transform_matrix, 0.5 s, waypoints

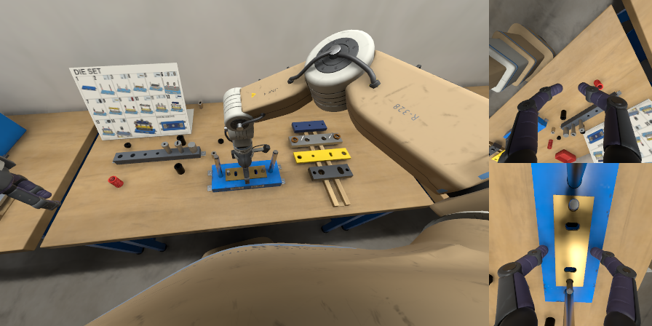R 404 -94 47, -1 -7 -100, -99 13 0, 68, tips 0 -44 146, 0 40 146. L 328 398 235, 0 0 -100, 71 71 0, 24, tips 0 20 146, 0 -20 147. Base. Head -13 56. Camera 88 -14 597, 54 -13 -83, -23 -97 0
right matrix: -0.125 -0.992 -0.012 0.404 -0.990 0.125 -0.070 -0.094 0.070 0.003 -0.998 0.047; gripper: 0.068; thumb: 0.000 -0.044 0.146; index: 0.000 0.040 0.146
left matrix: -0.707 0.707 0.002 0.328 0.707 0.707 0.001 0.398 0.000 0.002 -1.000 0.235; gripper: 0.024; thumb: 0.000 0.020 0.146; index: 0.000 -0.020 0.147
base: 0.000 0.000 0.000
head: -0.229 0.983

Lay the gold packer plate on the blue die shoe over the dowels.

right matrix: -0.124 -0.992 -0.010 0.403 -0.990 0.125 -0.071 -0.095 0.071 0.001 -0.997 0.059; gripper: 0.061; thumb: 0.000 -0.037 0.146; index: 0.000 0.036 0.146
left matrix: -0.707 0.707 0.002 0.328 0.707 0.707 0.002 0.398 0.000 0.003 -1.000 0.235; gripper: 0.025; thumb: 0.000 0.021 0.146; index: 0.000 -0.021 0.147
